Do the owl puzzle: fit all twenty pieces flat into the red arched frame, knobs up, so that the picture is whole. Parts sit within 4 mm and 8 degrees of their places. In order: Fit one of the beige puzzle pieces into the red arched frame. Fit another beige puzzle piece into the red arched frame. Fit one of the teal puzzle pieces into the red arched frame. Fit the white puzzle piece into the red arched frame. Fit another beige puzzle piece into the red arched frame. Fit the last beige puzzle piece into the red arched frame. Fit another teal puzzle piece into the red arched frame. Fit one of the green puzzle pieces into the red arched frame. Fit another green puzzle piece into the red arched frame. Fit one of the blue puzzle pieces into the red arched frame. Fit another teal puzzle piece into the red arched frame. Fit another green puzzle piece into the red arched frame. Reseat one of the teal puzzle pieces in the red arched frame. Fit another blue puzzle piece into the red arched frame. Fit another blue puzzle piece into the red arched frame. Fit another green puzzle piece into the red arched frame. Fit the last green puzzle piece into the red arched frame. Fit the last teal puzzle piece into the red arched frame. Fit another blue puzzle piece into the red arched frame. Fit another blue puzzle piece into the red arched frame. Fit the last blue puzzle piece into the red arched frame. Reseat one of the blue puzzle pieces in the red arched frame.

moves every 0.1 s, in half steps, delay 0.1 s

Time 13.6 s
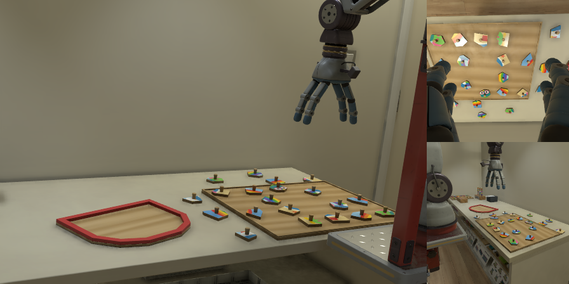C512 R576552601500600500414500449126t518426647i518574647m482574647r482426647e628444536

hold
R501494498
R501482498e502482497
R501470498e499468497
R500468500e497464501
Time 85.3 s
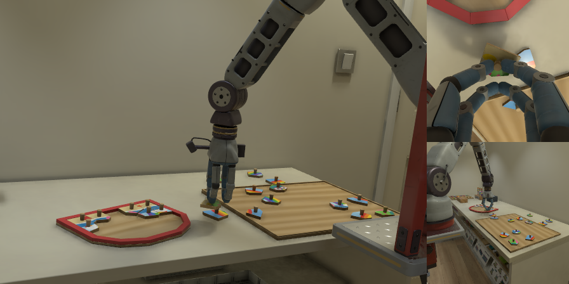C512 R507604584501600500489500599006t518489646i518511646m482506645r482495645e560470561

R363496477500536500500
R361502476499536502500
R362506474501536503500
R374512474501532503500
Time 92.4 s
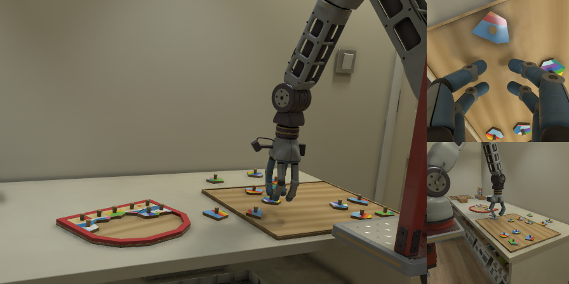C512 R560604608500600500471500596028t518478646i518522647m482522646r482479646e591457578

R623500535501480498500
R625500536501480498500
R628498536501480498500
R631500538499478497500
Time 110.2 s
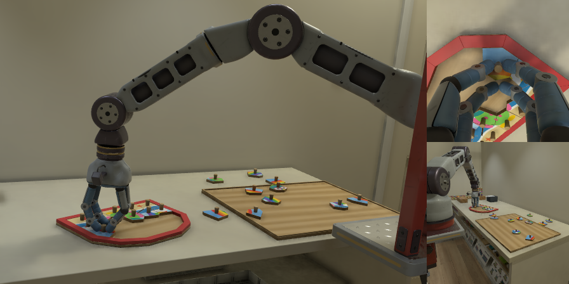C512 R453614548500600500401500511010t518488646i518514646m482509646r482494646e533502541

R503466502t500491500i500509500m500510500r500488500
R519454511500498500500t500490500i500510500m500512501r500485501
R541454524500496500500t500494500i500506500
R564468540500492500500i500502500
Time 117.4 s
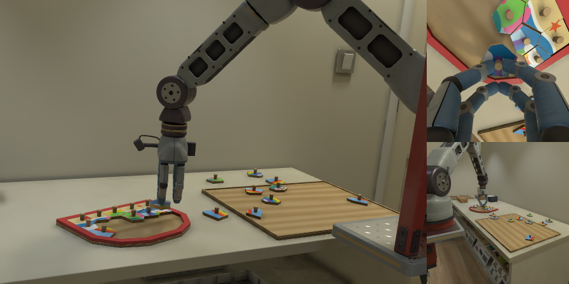C512 R478603568501600500494500600006t518490646i518512646m482506646r482495646e548480552

R391510436500552500500
R411512443500546500500
R436512460501534503500
R457510475501522503500
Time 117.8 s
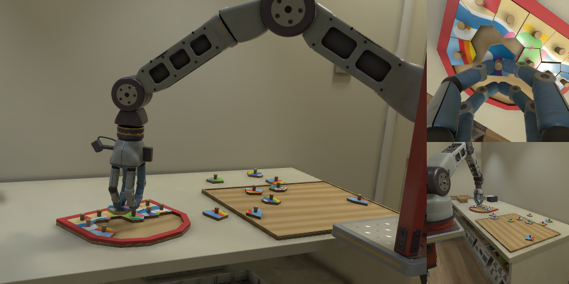C512 R459605557501600500526500596006t518490646i518512646m482506646r482495646e538494545

R478504490499510502500
R493504496
hold
R500500500
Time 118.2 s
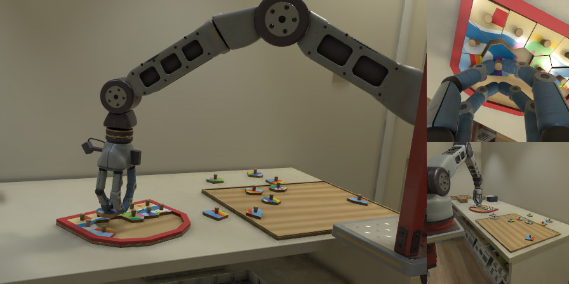C512 R456606555501600500531500595006t518490646i518512646m482506646r482495646e537496545

R500500500
R500510500500498500500
R501522498500496500500
R500526500
R502522501
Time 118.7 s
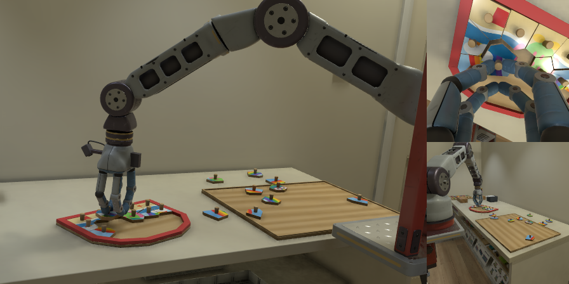C512 R456609555501600500529500596006t518490646i518512646m482506646r482495646e536498545

R502518501
R502514501
R497510498
R492508498
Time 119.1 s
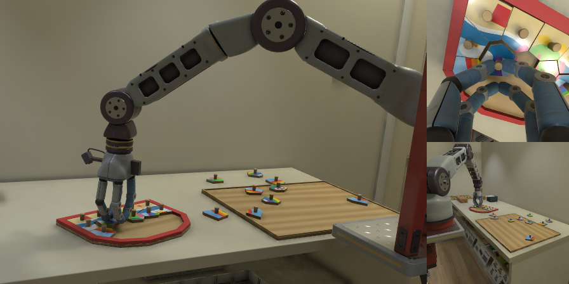C512 R456612555500600500529500596006t518490646i518512646m482506646r482495646e535500545

hold
hold
hold
hold
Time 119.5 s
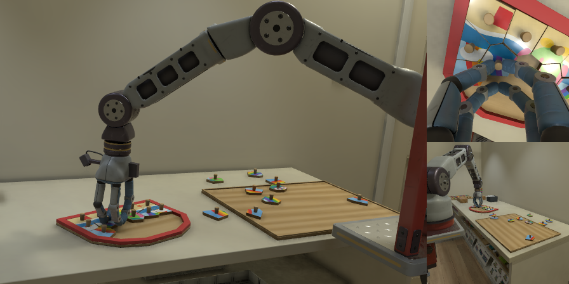C512 R455613555500600500529500596006t518490646i518512646m482506646r482495646e535501545

R500502500t500508497i500488495m500490496r500510495
Rt500503499i500496499m500497499r500503499
R500502500t500499500i500501500m500501500r500499500
hold
Rt500499500i500501500r500499500
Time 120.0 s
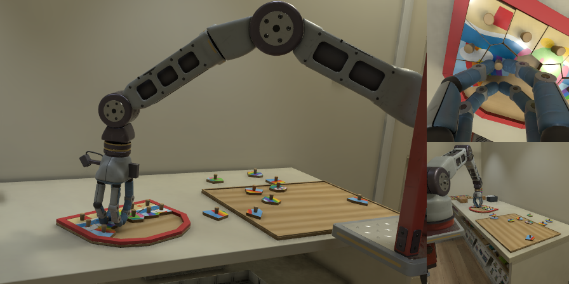C512 R455613555500600500529500596010t518488647i518514647m482508646r482493646e534501545

R500498500m500501500
R499484502t500497500i500503500m500503500r500497500
R501466505t500493499i500507499m500508500r500491500
R507456523500508500500t500490499i500509499m500512500r500487500
R519456543500518500500t500493500i500507500m500511501r500488501
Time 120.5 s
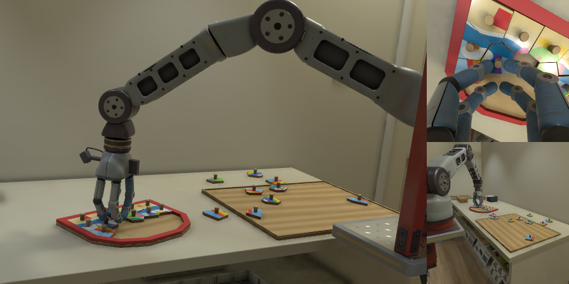C512 R456609556500600500529500596018t518484646i518518646m482512646r482489646e536497546

R533470570500530500500i500503501
R545484594500540500500r500496500
R550496613500548500500i500499500m500502500r500498500
R550500620500552500500
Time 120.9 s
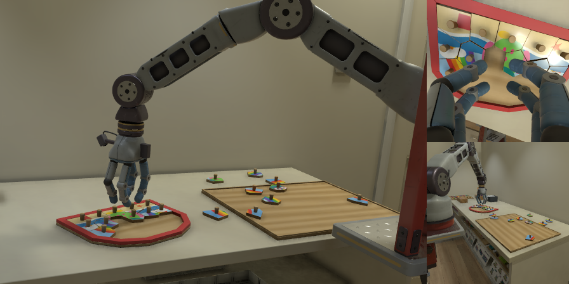C512 R463603572500600499551501586029t518478647i518523647m482521647r482479647e542491555

R549502622501554498500
R549502622501554498500
R551502626500554500500
R557506631500554500500
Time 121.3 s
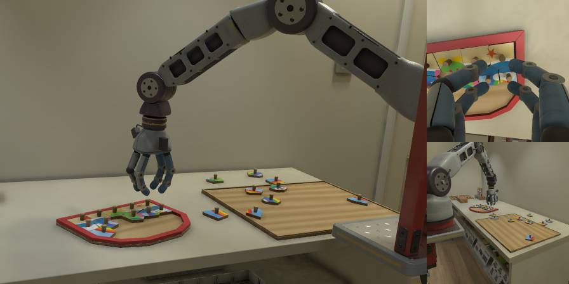C512 R472604594500600499577500564028t518478647i518522647m482522647r482478647e546490566

R558506630501554498500
R556504626503554499500
R554500625502554501500
R554500625500554500500
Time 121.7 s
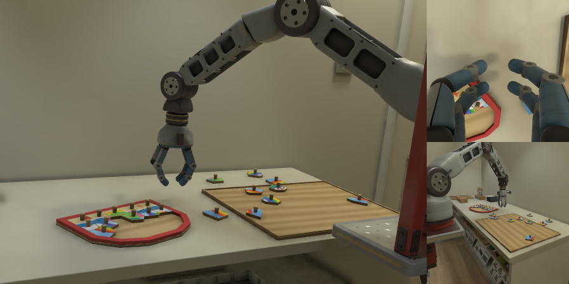C512 R485605624500600500597500524028t518478647i518522647m482522647r482478647e554492584

R554500625500554500500
R555500623501554498500
R560502619501554498500
R559504616500552500500
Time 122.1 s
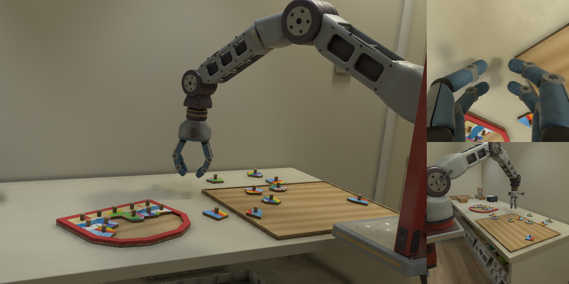C512 R497605650500600499599500485028t518478647i518522647m482522647r482478647e560498597

R552508605502546501500
R541512592503540499500
R528512567501530498500
R520510544500520500500
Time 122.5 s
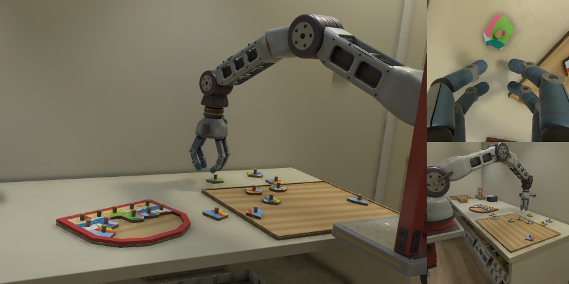C512 R507606671500600500589500454028t518478647i518522647m482522647r482478647e565507607

R508506521500510500500
hold
hold
hold
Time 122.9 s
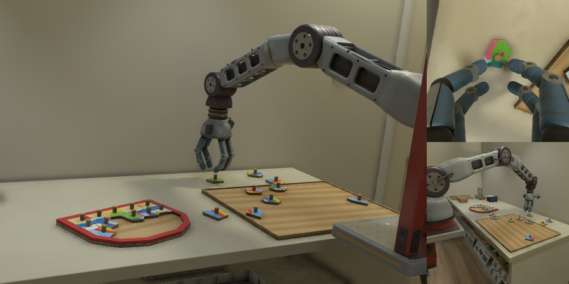C512 R509607675500600499586500449028t518478647i518522647m482522647r482478647e566509609

R499518502502502501500t500502500i500498500m500498500r500502500
R500532504502506501500t500505500i500495500m500495500r500505500
R501536503t500505500
R501526503t500505500i500495500m500495500r500505500
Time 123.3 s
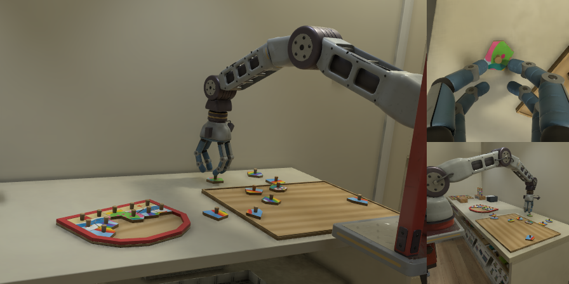C512 R509612676500600500584500446022t518481647i518520647m482519647r482481647e565512610

R500518500t500505500i500495500m500495500r500505500
R502512501t500505500i500495500m500495500r500505500
Rt500505500i500495500m500495500r500505500
R500502500t500505500i500495500m500495500r500505500
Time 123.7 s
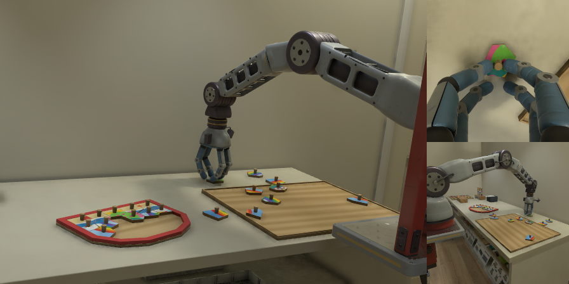C512 R509615676499600500584501446011t518487647i518514647m482514647r482486647e565514610

Rt501500500i500499500m500495500r500505500
Rt500499500m500495500r500505500
Ri500500499m500495500r500505500
Rt500502499i500497499m500499499r500501499
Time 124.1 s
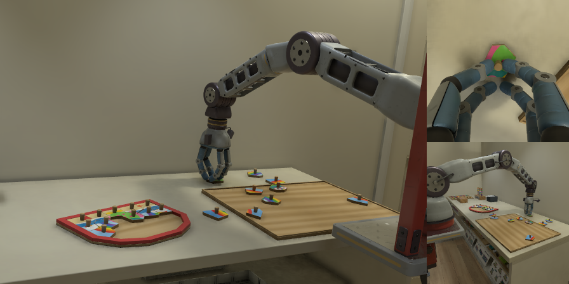C512 R509615676499600500584501446010t519487647i518514647m482508647r482492647e565514610

Rt500506498i500492497m500494497r500506497
R500496500t500510496i500486495m500489494r500511494
R502478501t500512495i500484493m500486493r500514493
R501458498500498500500
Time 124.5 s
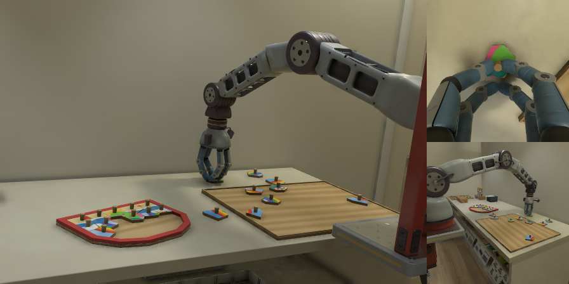C512 R509614676500600500584500446007t518489647i518512646m482506645r482494646e565513610

R493448480500490500500
R481450457500478500500
R469468426498464499500
R462486403498452499500
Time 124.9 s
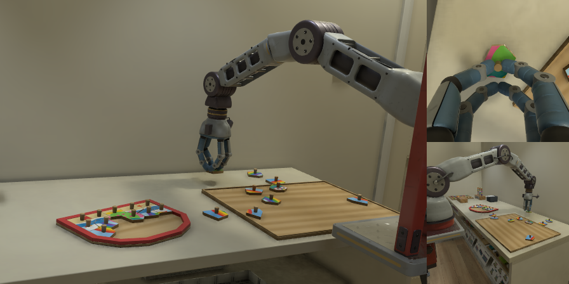C512 R507605672499600500588501453006t519490646i518512646m482506645r482495645e565505606

R454498382500442500500
R448500372500436500500
R447504366500434500500
R447502366500436500500
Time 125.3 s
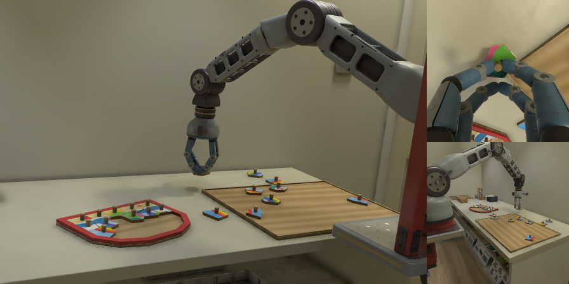C512 R497604645500600500600500497006t519490646i518512646m482506645r482495645e558493591

R444500370500436500500
R442500373498434499500
R445500372498434499500
R446500368498436499500
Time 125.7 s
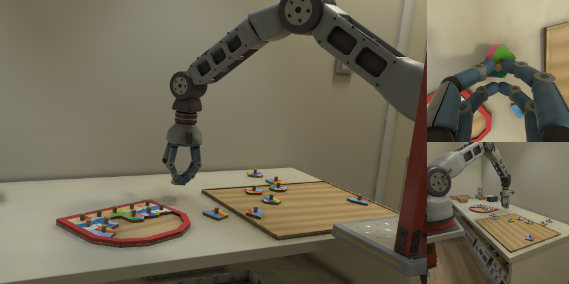C512 R485604618500600500590500543006t519490646i518512646m482506645r482495645e552488576

R447498366500436500500
R447496369499434502500
R447498373497434501500
R448504379498436499500
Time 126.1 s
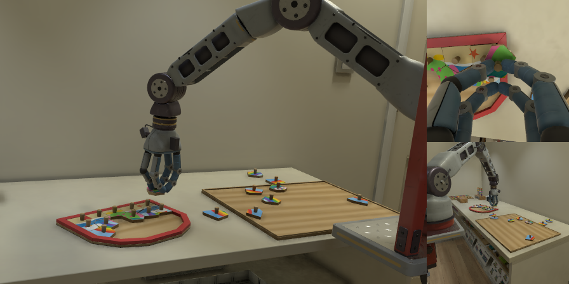C512 R474604590500600500560500580006t519490646i518512646m482506645r482495645e546488562

R454508389500444500500
R464510404499452502500
R473510431499464502500
R482508452500476500500
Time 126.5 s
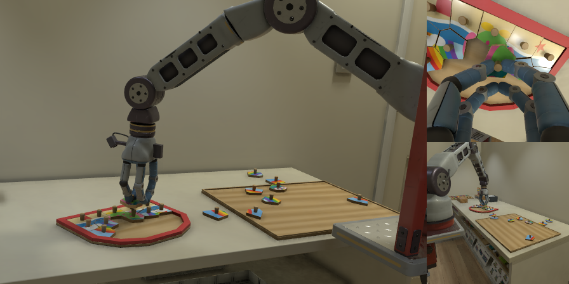C512 R465605568500600500525500597006t519490646i518512646m482506645r482495645e541490551

R491504476498488499500
hold
hold
hold
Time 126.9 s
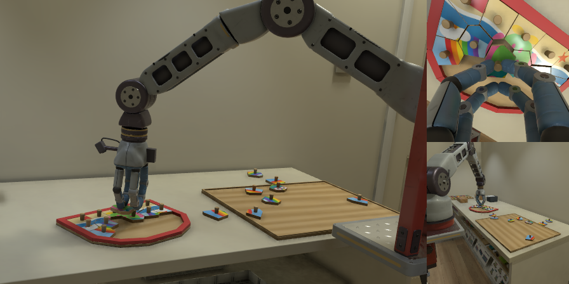C512 R463606564501600500517500598006t519490646i518512646m482506645r482495645e540491550

R499514497
R500526496500502500500
R500528496
R498520499
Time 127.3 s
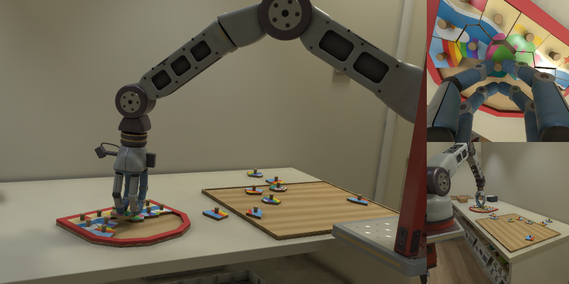C512 R463610563501600500518500598006t519490646i518512646m482506645r482495645e539494549

R497516501
R499514502
R498512503
R497512505
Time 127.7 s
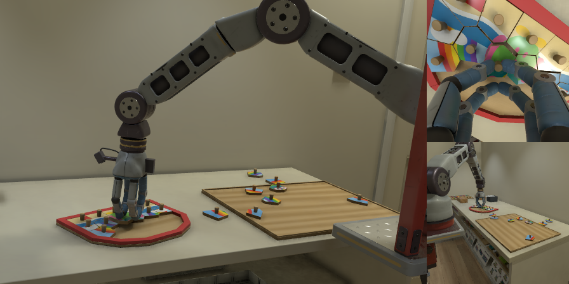C512 R463612564500600500518500598006t518491646i518513646m482506645r482495645e538495550

Rt500508497
hold
hold
R501498503
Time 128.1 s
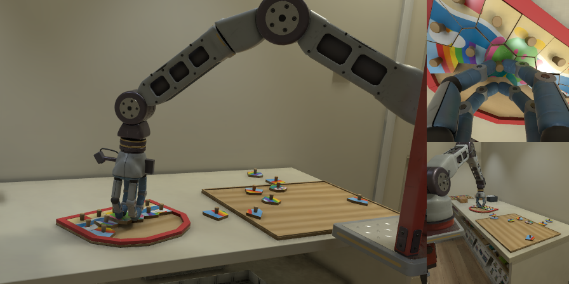C512 R462613564500600499518501598006t518491645i518513647m482506645r482495645e538495550

R501488503
R499478502i500482492
R498474499
R500478500
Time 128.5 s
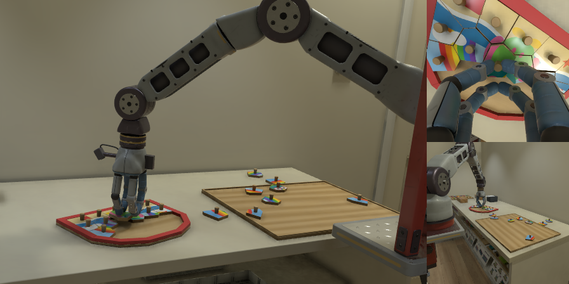C512 R462609564500600500518500598006t518489647i518512646m482506645r482495645e539494550

R502484501t500510495i500485493
R502490501
hold
hold
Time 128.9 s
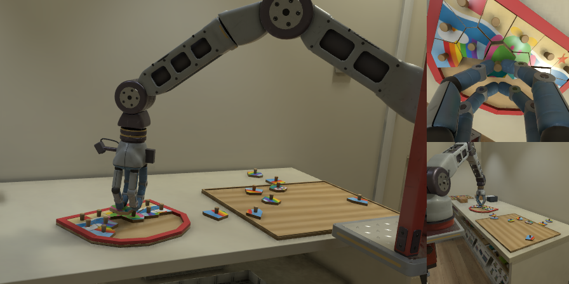C512 R462607564501600500518500598006t518489646i518511646m482506645r482495645e540492550

hold
R500512496501502498500
R502522492500506496500
R501526494
R500520500
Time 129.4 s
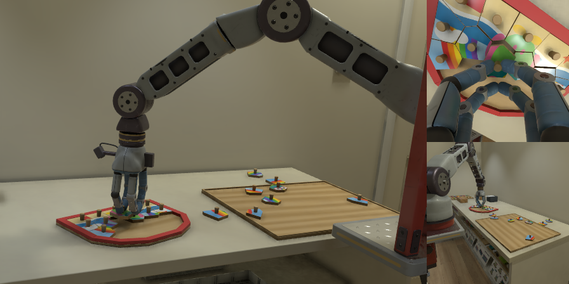C512 R463610563503600500521500598006t518489646i518511646m482506645r482495645e538495549

R501516503
R500514504
R497510505
R494508506
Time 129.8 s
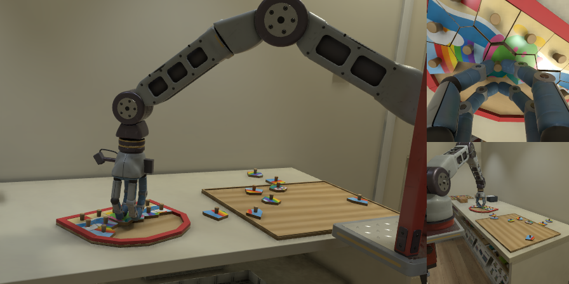C512 R463613564503600500521500598006t518489646i518511646m482506645r482495645e537497550

hold
hold
hold
hold
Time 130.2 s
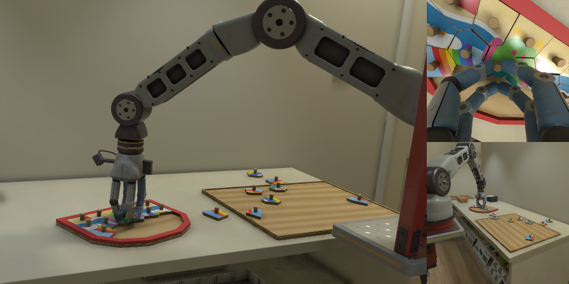C512 R462614565503600500521500598006t518489646i518511646m482506645r482495645e537498550

R500502500t500505498i500492497m500494497r500506497
Rt500501500i500499500m500499500r500501500
R500502500t500499500i500501500m500501500r500499500
hold
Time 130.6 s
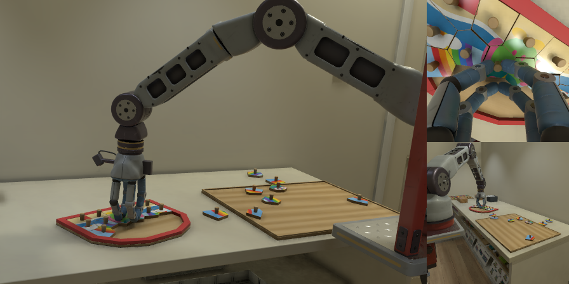C512 R462614565503600500521500598009t518488646i518513646m482508646r482493646e537498550

Rt500499500i500501500m500501500r500499500
R500500500t500499500
R500484500t500494500i500505500m500505500r500495500
R498466499500502500500t500489500i500510500m500511500r500488500
R497454494499514502500m500513501r500487501
R493456489496530502500t500496500i500506500
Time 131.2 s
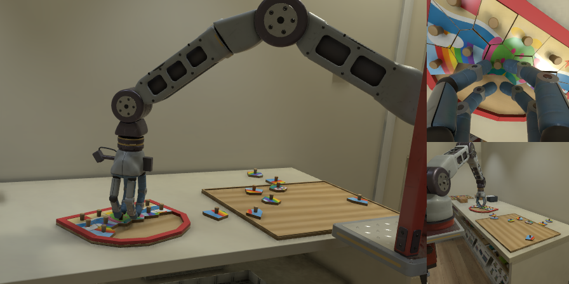C512 R462609564502600500522500597023t518480647i518519646m482514646r482486646e538494550

R487472483495552504500i500501500
R482490480492568505500r500497500
R479502473490580506500
R477504472488586505500m500501500
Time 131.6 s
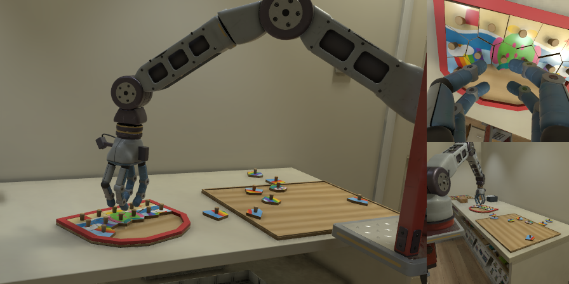C512 R459605560498600495559505581028t518478647i518522646m482521647r482479647e539493549

R479502473488580505500
R483498478489568503500
R489498484490552501500
R492500490493534500500
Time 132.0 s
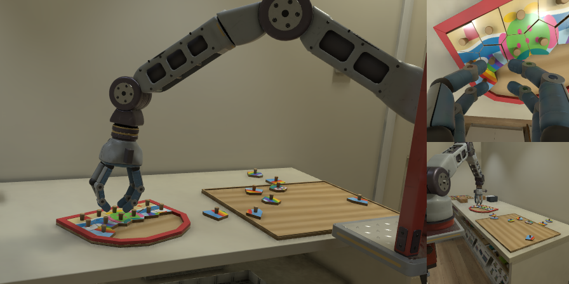C512 R454605555492599490592512538028t518478647i518522646m482522647r482478647e539493548

R498500496497518501500
R499500497499506502500
hold
hold
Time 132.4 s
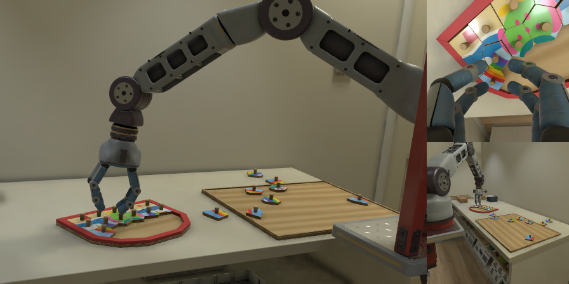C512 R454605554490599489595513527028t518478647i518522646m482522647r482478647e539493548

R498518499498504499500t500502500i500499500m500498500r500502500
R496534495498510499500t500505500i500495500m500495500r500505500
R496536495m500495500
R497524494t500505500i500495500m500495500r500505500
